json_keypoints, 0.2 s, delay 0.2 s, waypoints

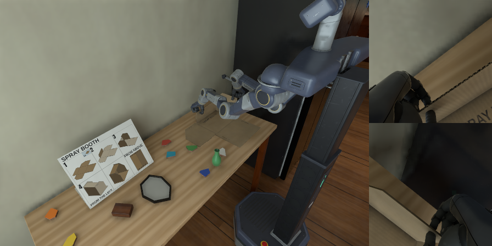R 543 -131 151, 4 25 -97, 24 -94 -23, 0, tips 18 38 103, 20 54 103, 6 45 64, -10 42 58, -22 41 53. L 678 91 67, -10 -3 -99, -99 -13 10, 0, tips 18 -36 104, 20 -51 105, 6 -46 60, -10 -43 56, -22 -42 51. Base. Camera -313 928 946, 66 -46 -59, -61 -79 -7
{"right": {"points": [537.7, -161.0, 267.5, 540.6, -122.0, 153.6, 545.4, -140.9, 149.0], "thumb": [18.4, 38.2, 103.3], "index": [19.6, 53.6, 103.0], "middle": [6.3, 44.6, 64.0], "ring": [-10.3, 42.0, 57.8], "little": [-21.6, 40.8, 52.8]}, "left": {"points": [689.5, 93.9, 186.8, 667.7, 89.2, 68.5, 687.4, 91.8, 66.4], "thumb": [17.6, -36.2, 104.3], "index": [19.6, -51.0, 104.6], "middle": [6.4, -46.0, 60.1], "ring": [-10.1, -43.1, 56.2], "little": [-22.3, -41.6, 51.1]}, "base": [0.0, 0.0, 0.000]}

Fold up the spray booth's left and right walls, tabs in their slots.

{"right": {"points": [541.1, -160.6, 253.3, 541.8, -120.5, 139.7, 546.6, -139.3, 134.9], "thumb": [19.4, 51.2, 97.2], "index": [21.5, 42.9, 99.3], "middle": [6.3, 44.6, 63.1], "ring": [-10.7, 42.1, 57.5], "little": [-21.5, 41.8, 51.8]}, "left": {"points": [694.0, 93.2, 181.3, 667.8, 89.0, 63.9, 687.3, 92.0, 61.1], "thumb": [17.6, -35.2, 104.3], "index": [19.6, -50.0, 104.6], "middle": [6.4, -46.0, 61.1], "ring": [-10.2, -43.3, 56.0], "little": [-21.6, -41.7, 51.9]}, "base": [-0.1, -0.1, 0.000]}
